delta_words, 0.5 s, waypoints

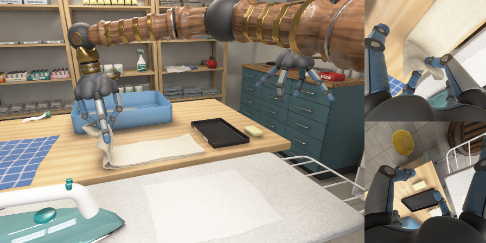R 413 243 922, 0 100 0, -78 0 -62, 75, tips 0 -47 179, 146 0 157, 0 48 179, -145 0 158. L -263 295 768, 10 99 4, 94 -11 31, 3, tips 0 11 176, 116 0 177, 0 -11 175, -116 0 177. Camera 424, -1 35 94, 100 2 0

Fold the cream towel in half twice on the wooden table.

R left 1 near 1 tipaway 0 close 1t500500500i500500500m500500500r500500500 L right 87 up 16 away 29 tipaway 2 ccw 1 tipright 2 close 3t500484490i500500500m500524484r500500500
